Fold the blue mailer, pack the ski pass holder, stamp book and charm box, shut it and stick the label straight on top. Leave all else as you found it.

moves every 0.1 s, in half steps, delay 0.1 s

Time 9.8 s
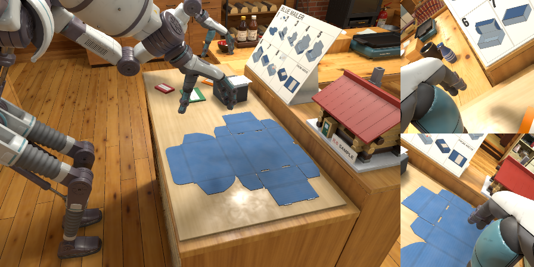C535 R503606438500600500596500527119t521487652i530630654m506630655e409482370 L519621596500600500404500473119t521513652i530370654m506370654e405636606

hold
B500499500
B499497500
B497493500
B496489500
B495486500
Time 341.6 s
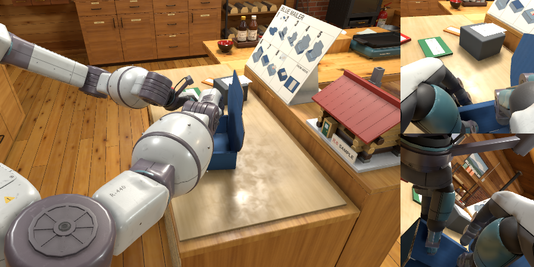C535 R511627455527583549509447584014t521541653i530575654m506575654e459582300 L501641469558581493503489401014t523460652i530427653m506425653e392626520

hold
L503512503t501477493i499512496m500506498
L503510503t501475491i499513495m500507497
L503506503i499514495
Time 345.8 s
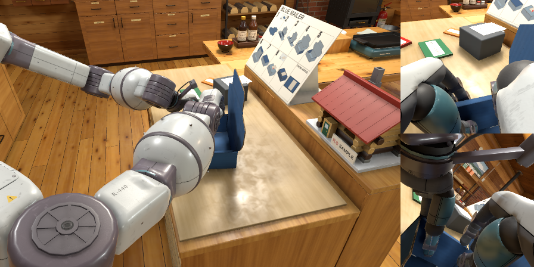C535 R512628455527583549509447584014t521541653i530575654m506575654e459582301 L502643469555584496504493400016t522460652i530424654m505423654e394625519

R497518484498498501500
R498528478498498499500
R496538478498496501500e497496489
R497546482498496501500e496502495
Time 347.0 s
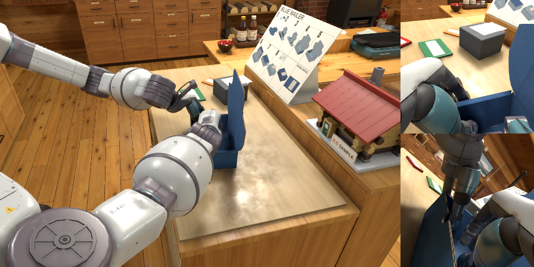C535 R511644450526583549506448585013t521542653i530575654m506575654e456586298 L502643469555584496504493400016t522460652i530424654m505423654e394625519

R500508500
Rt501496501
hold
Rt501495501 Lt502479492i500516494m501512495
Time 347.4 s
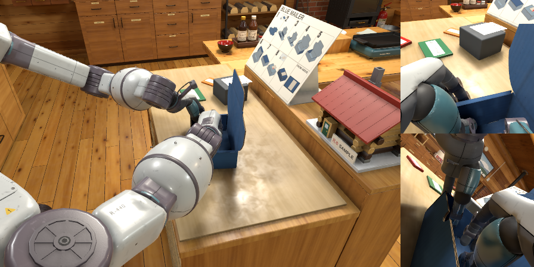C535 R511644450526584548506448585011t521544653i530575654m506575654e456587298 L502643469555584496504493400010t522455651i530425653m505424654e394625519

hold
Rt501494501 Lt501483494i500515495m501511496
hold
Rt501494501 Li499514495
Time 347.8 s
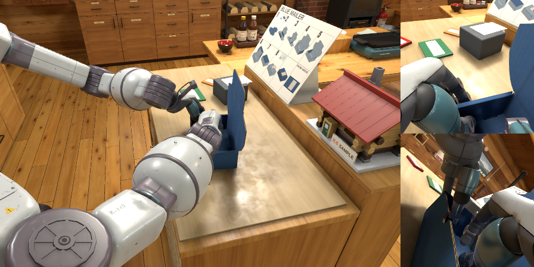C535 R511644450526584548506449586012t521543652i530575654m506575654e456587298 L502643469555584497504493400004t522452650i530428653m506427653e394625519

Rt502494502 Lt502482493
R499504502t502494502 Lt502483494i499513495
R497494503 Lt502484494i500512495
R497480503t502494502 Lt501485495i500511496m500509496
R496462501500498500500 Lt501485495
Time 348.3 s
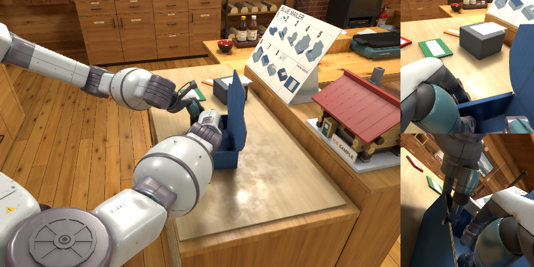C535 R511643450526584548506449586015t521540653i530575654m506575654e456586298 L502643469555584496504493400004t522453651i530428653m506428653e394625519

R500450506t500501500e506478498 Lt500491497i499507498m500506498
R504452513502498499500t499504499e511478507 Lt500492498i500505499m501505498
R507462525e516482518 Li500505498
R509474537502500501500t499503499e517488528 Lt501490497i500507498m500507498
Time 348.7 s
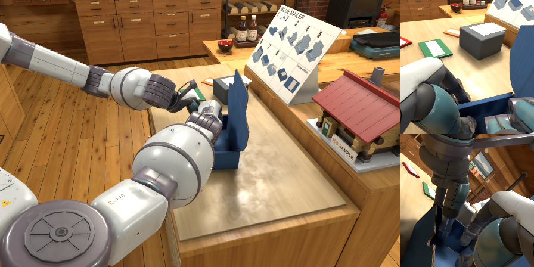C535 R511634451526583549505448585017t522538654i530575654m506575654e458582298 L502643469555584496504493400005t522454651i530428653m506428654e394625519

R507480546e520490538
R504490549e521492542
R501498546e518496539
R502498533e512498528
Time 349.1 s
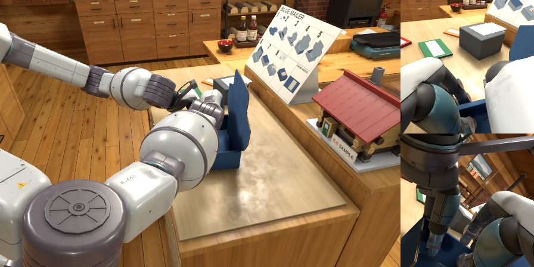C535 R512630460525583550505447585014t521540653i530575654m506575654e462580306 L502643469555584496504493400005t522454652i530429653m505429654e394625519

R499498519
R500502506
hold
hold
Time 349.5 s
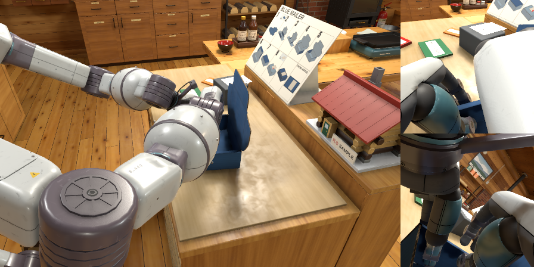C535 R512630465525583550505447585014t521540653i530575654m506575654e463579310 L502643469555584496504493400005t522454652i530429653m505429654e394625519

hold
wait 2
R498498499
hold
hold
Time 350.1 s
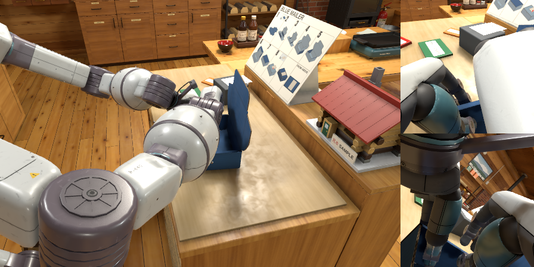C535 R512630465525583550505447585014t521540653i530575654m506575654e463579310 L502643469555584496504493400005t522454652i530429653m505429654e394625519

hold
R500508500
R501514498
R499514498
R500508500
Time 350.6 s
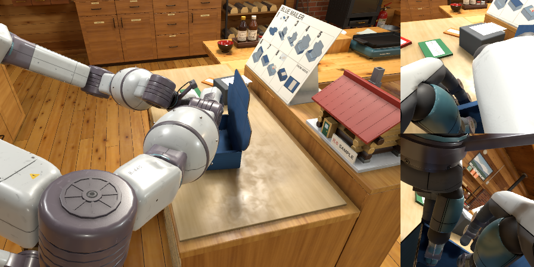C535 R512631465525583550505447585014t521540653i530575654m506575654e463580309 L502643469555584496504493400005t522454652i530429653m505429654e394625519

R500508500
R501510502
R499510502
R499512502 Lt500487496i500508498m501507497
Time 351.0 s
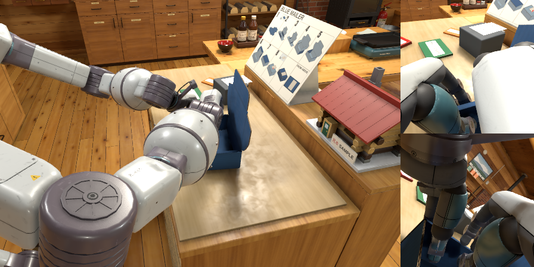C535 R512633465525583550505447585015t521540653i530576655m506575654e463581310 L502643469555584496504493400005t522454652i530429653m505429654e394625519

R500514500i500499500 Lt500485495i500510497m501508496
R500514500 Lt501483494i500511496
Ri500498500 Lt501482494i499512496m501509496
hold
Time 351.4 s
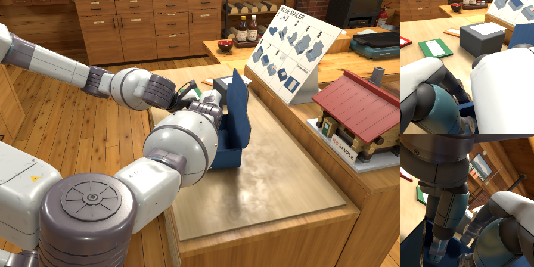C535 R511633465526582551505446584015t521541653i530577655m506575654e463582310 L502643469555584496504493400004t522454652i530429654m506429654e394626519

Ri500497500
Lt501484494i500511496
Ri500496499 Lt501485495i500510496m500508496
Ri500496499 Lt500486495i500509496
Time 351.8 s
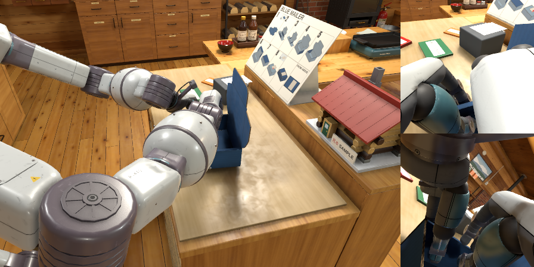C535 R511633465525582551505446584015t521541653i530577655m506575654e463582310 L502643469555584496504493400004t522454652i529429654m506430654e394626519

Ri500496499 Lt500487496i500509497m500507497
Ri500496499 Li500508497
hold
Lt501488496
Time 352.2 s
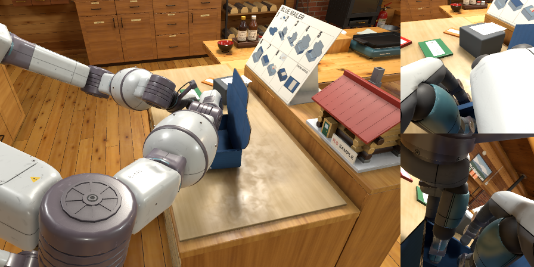C535 R511633465526582551505446584014t521541653i530576655m506575654e463582310 L502643469555584496504493400005t522454652i530429654m506429654e394625519

hold
Ri500496499m500501501 Lt501489496i500507498
R502516499m500502501
R502518499
R502520499i501495499
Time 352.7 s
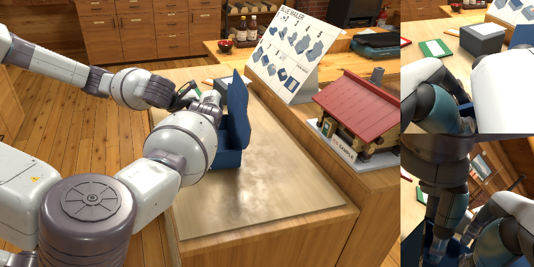C535 R512633465526582551505446584014t521541653i530576655m506574654e463582310 L502643469555584496504493400005t522454652i530429654m506429654e394625519

hold
Rm500502501
R501520502
hold
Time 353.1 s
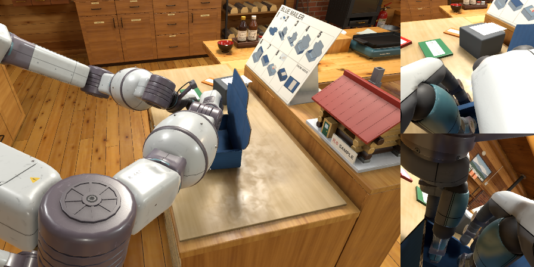C535 R512633465526582551505446584015t521541653i531576655m506575654e463582310 L502643469555584496504493400005t522454652i530429654m506429654e394625519

Ri499494499
hold
Ri499493499
Rm500502501
hold
Ri500493498m500503501
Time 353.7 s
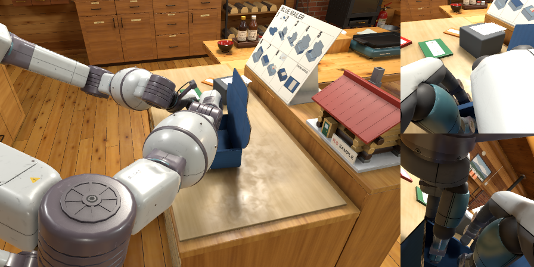C535 R511633465526582551505446584015t521541653i529576655m506575654e463582310 L502643469555584496504493400005t522454652i530428654m506429654e394625519

Ri501492498
hold
hold
Ri500492498
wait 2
Ri499492497
hold
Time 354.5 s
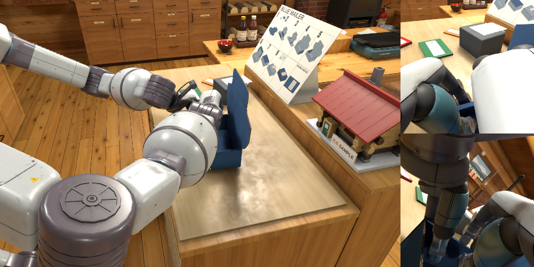C535 R512633465526582551505446584014t521541653i530576655m506575654e463582310 L502643469555584496504493400005t522454652i530428654m506429654e394625519

hold
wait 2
Rm500504502 Lt500494499i500504499m500503499
Lt500499500i500499500m500500501
Lt500501500m500499500
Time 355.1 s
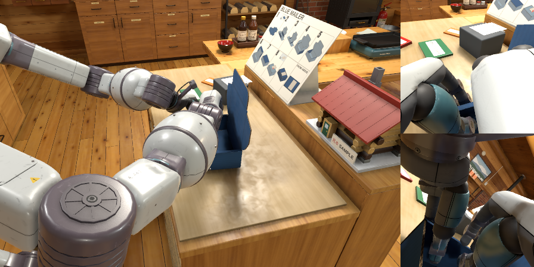C535 R512633465526582551505446584014t521541653i529575654m506575654e463582310 L502643469555584496504493400006t522455653i530428654m505429655e394625519

Li500499500
Rm500504503 Lt500501500m500499499
Lt500501500i500499500
Ri501492499 Lt500505500i500495500m500495500
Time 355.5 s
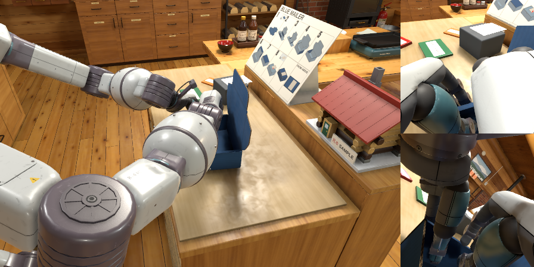C535 R512633465526582551505446584014t521541653i529575654m506575654e463582310 L502643469555584496504493400009t522457653i530427655m505427655e394625519

Lt500507500i500493500m500493500
Rm500505502 Lt500505500i500495500
Li500498500
Ri499492497 Lt500501500
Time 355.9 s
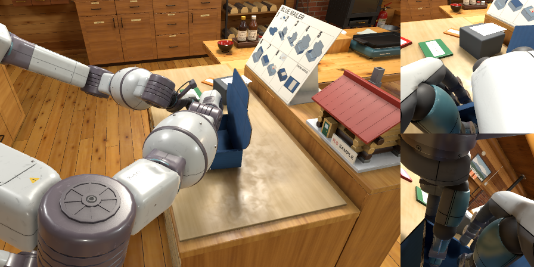C535 R512633465526582551505446584015t521541653i531576655m506575655e463582310 L502642469555584496504493400022t521463653i530420655m505421655e394625519

Rm499504501
hold
Ri500492498
Ri500492498
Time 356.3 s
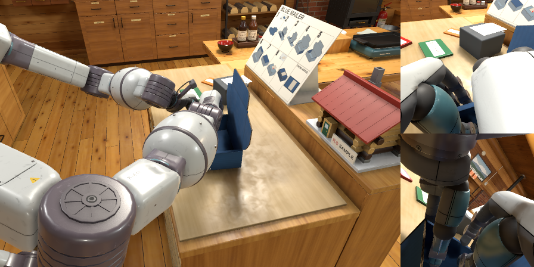C535 R512633465526582551505446584014t521541653i530575655m505575654e463582310 L501643469555584496504493400022t521463653i530420655m505420655e394625519

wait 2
Rm500504502
hold
L505504503
Ri500491498
Ri500491497m500504501
hold
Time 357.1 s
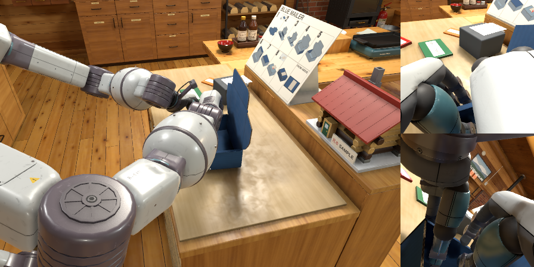C535 R512633465526582551505446584015t521541653i530576655m506576655e463582310 L502643469555584496504493400022t521463653i530420655m505420655e394625519

hold
hold
R501506502i500491498m501504502
R502494499
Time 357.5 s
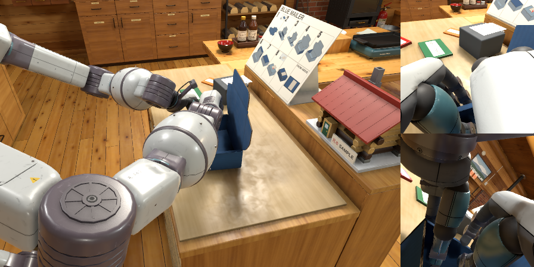C535 R512633465526582551505446584014t521541653i530574654m506576654e463582310 L502643469555584496504493400022t521463653i530420655m505420655e394625519

R504486486
R507480469i500496499m500498499 L500502500
R507472448500498500500i500499500m499497499
R506468436502496501500i500505502m499497499
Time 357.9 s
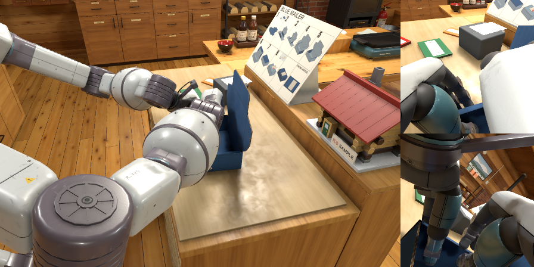C535 R513630461525583550505447585012t521541653i530567653m506578655e462580307 L502643469555584496504493400023t521463653i530420655m505420655e394625519

R505470427507492504500i500507502
R504474424512488507500
R505480419515486508500e443580450
R505482419517484507500i500502500e446566460
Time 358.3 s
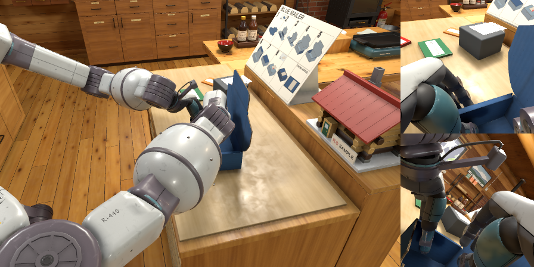C535 R513624446520580556502442582014t521541653i530574655m506576655e454588295 L502643469555584496504493400023t521463653i530420655m505420655e394626519

R506482421517484507500
R509482424515484508500 L500500500
R509486424515486508500
R511486424515486508500e473526481
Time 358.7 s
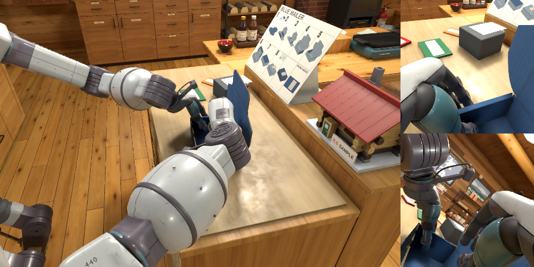C535 R514619430509574566496434575014t521541653i530575655m506576655e444599288 L502643469555584496504493400023t521463653i530420655m505420655e394625519

R512490421513486509500e478516482
R514488423512486507500
R515490425512488507500e482524495
R517490426511488507500e484528501
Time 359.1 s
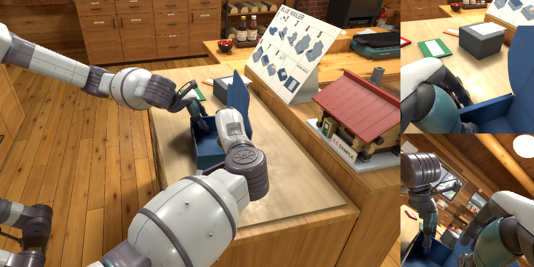C535 R516616412499567575492426566014t521541653i530575655m506576655e438605283 L502643469555584496504493400023t521463653i530420655m505420655e394625519

R519492425509490508500e486532508
R519490425510490505500e488536516
R517492426510488505500e491534517
R516494428508488506500e498520513
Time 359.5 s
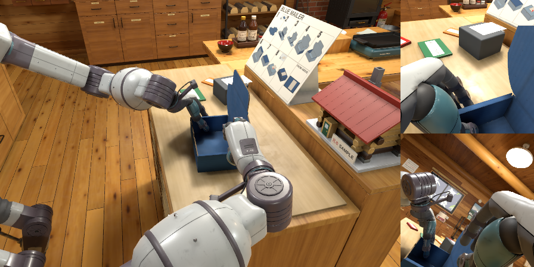C535 R519613398492561579491421561014t521541653i530575655m506576655e435610284 L502643469555584496504493400023t521463653i530420655m505420655e394625519

R514494443506492507500e500514515
R513494459506494505500e501514516
R506498479e502512514
Re502506508
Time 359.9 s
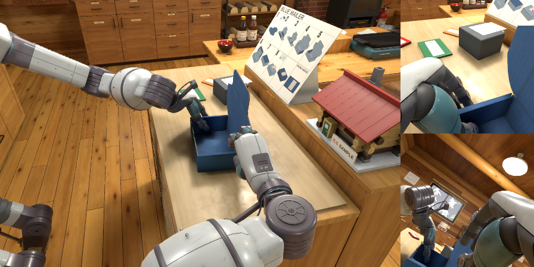C535 R522612387486557581490418556014t521541653i530575655m506576655e435613287 L502643469555584496504493400023t521463653i530420655m505420655e394625519

hold
hold
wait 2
L499498496t500504500i500496500m500496500
L500496494t500508500i500493500m500493500
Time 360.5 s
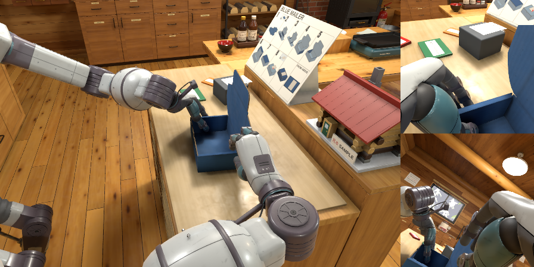C535 R522612387486557581490418556014t521541653i530575655m506576655e435614288 L502643469555584496504493400023t521464653i530420655m505420655e394625519

L500494492t500508500i500492500m500492500
L500494494
L501496496
hold
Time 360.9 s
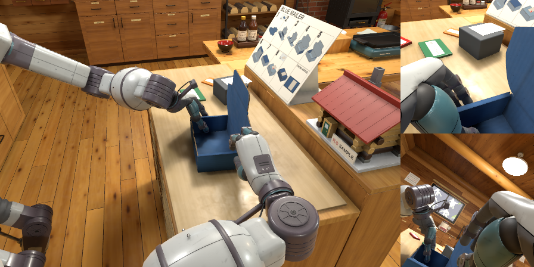C535 R522612387486557581490418556014t521541653i530575655m506576655e435614288 L502642467555584496504493400039t521472653i530412655m505412655e395625518

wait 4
L498498499
hold
hold
hold
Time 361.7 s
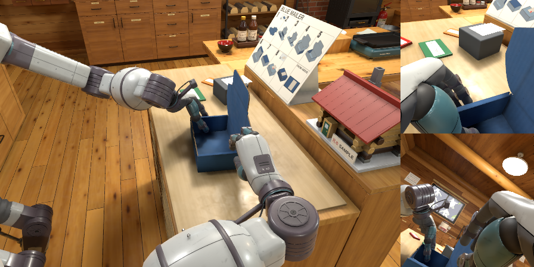C535 R522612387486557581490418556014t521541653i530575655m506576655e435614288 L502642467555584496504493400040t521472653i530412655m505412655e395625518

L496482501496502499500t500504500i500496500m500497500e498492513
L491464505489506499500t500507500i500493500m500493500e492488521
L484440509480510498500t500510500i500490500m500490500e483486532
R498500501 L480430516478514496500t500511500i500489500m500489500e474486539
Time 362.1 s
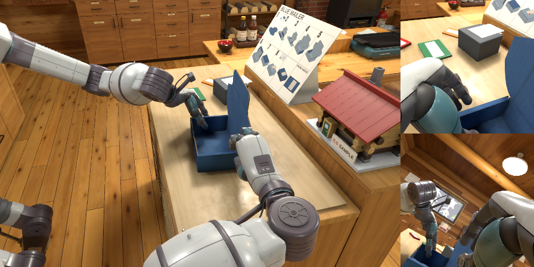C535 R522612387486557581490418556014t521541653i530575655m506576655e435614288 L500635468555583488500486401052t521478653i530405655m505405655e393623522

L484434524481520499500t500512500i500489500m500489500e470482545
L490448528488526502500t500512500i500489500m500489500e471476548
L493460533497532505500t500512500i500489500m500489500e470468553
L493468540506534507500t500512500i500489500m501489500e469462555
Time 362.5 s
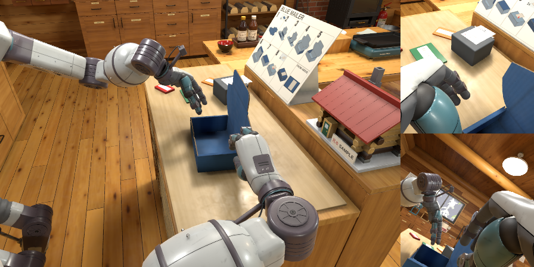C535 R522612387486557581490418556014t521541653i530575655m506576655e435614288 L497624471552581473486477404077t521490653i530393655m505393655e389620529

L493470548509536508500t501511500i500489500m501489500e467456558
L493476552509536508500t501511500i500489500m500489500e463456557
L493480559511536507500t500510500m500490499e458458556
L493484561511536507500i500494500m500494500e455458553
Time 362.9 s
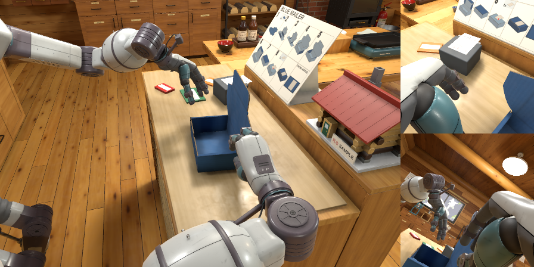C535 R522612387486557581490418556014t521541653i530575655m506576655e435614288 L495619481539586467463482409105t522505653i530379655m506379655e382612540

L491488561511536507500m500497500e454460549
L491490559509536508500e453462545
L490494557510536505500e452466542
L492496557511536503500e453468537
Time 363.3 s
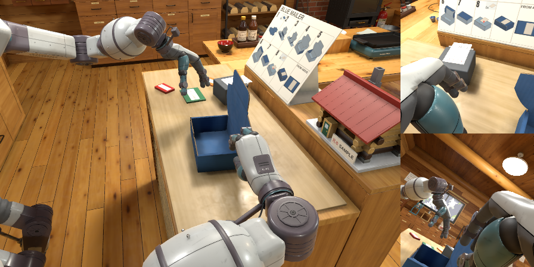C535 R522612387486557581490418556014t521541653i530575655m506576655e435614288 L493617493525590465441486421115t521510653i530374655m506375655e373603550

L496500556513536500500e453470533
L498500557512536498500
L499500559512536498500
L499502561512536498500
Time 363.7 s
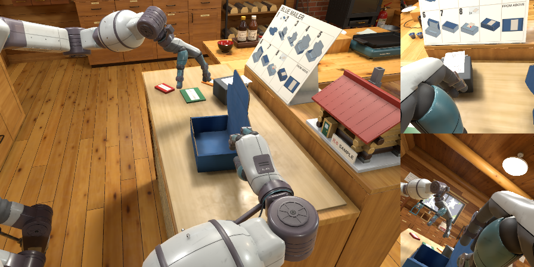C535 R522612387486557581490418556014t521541653i530575655m506576655e435614288 L492616505516593468422492438115t521510653i530374655m506375655e364597557

L502502562512536498500
L506502567510536499500
L508500569511534501500
L508500569512534498500
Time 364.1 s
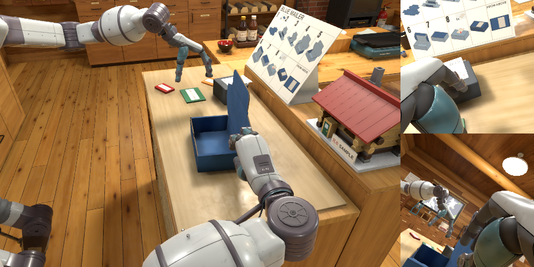C535 R522612387486557581490418556014t521541653i530575655m506576655e435614288 L492617518508596473408497460115t521510653i530374655m506375655e358592561

L509502564512536498500
L508504562512536498500
L512504561513536500500
L515506562513536500500
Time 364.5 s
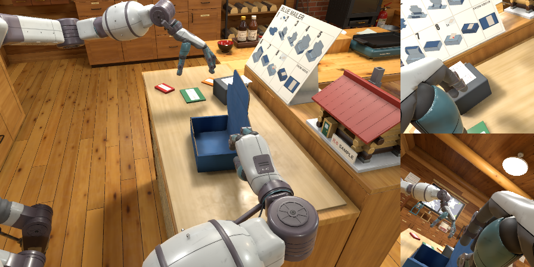C535 R522612387486557581490418556014t521541653i530575655m506576655e435614288 L493617532503598481401500485115t521510653i530374655m506375655e356589563

L518506561512536498500e518488499
L518508559512536498500
L518506559512536498500
L519508557510536499500
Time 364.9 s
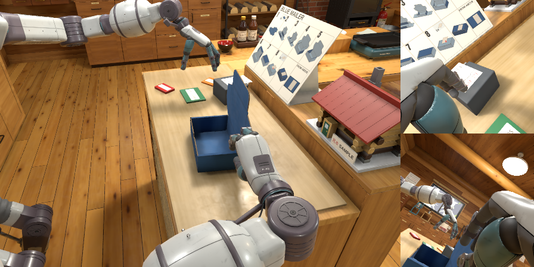C535 R522612387486557581490418556014t521541653i530575655m506576655e435614288 L497619547498599490401500515115t521510653i530374655m506375655e362587562

L525514555508536498500
L529522554508536498500
L533532555507538496500
L536534558505538496500
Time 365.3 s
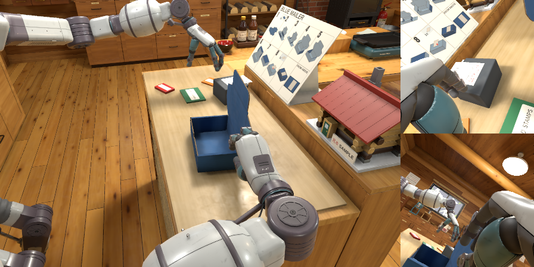C535 R522612387486557581490418556014t521541653i530575655m506576655e435614288 L502622557498600495407500538115t521510653i530374655m506375655e369587559

L540538557506536498500
L543536552508536498500
L537530539508530498500
L528522529506520498500
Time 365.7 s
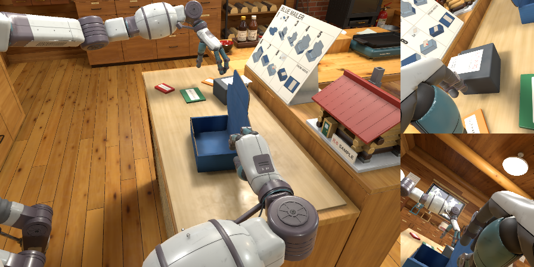C535 R522612387486557581490418556014t521541653i530575655m506576655e435614288 L511631569500600498422501563115t521510653i530374655m506375655e391584548

L513510517
L502504506504502501500
hold
hold
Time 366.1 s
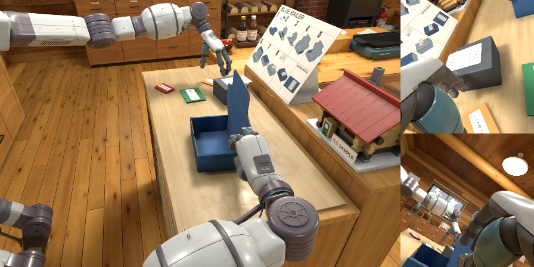C535 R522612387486557581490418556014t521541653i530575655m506576655e435614288 L513632571500600500425500566115t521510653i530374655m506375655e395582546

L501522504
L502544506501498502500
L502556506501496502500
L502550506502496501500
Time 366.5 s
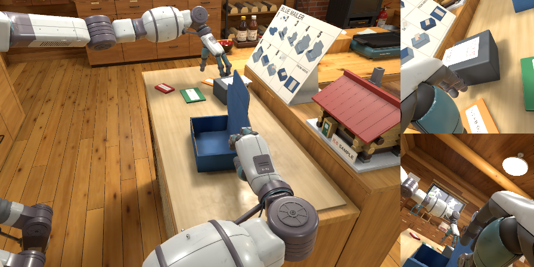C535 R522612387486557581490418556014t521541653i530575655m506576655e435614288 L513639572499600500424499565115t521510653i530374655m506375655e396585544

L501538502
L500524500
L500516500
L499516502
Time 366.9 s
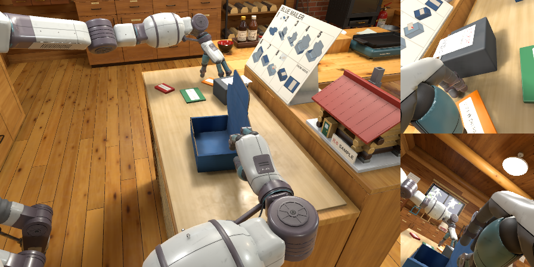C535 R522612387486557581490418556014t521541653i530575655m506576655e435614288 L513645573499600501423498564115t521510653i530374655m506375655e397586543

hold
L500504500
hold
hold
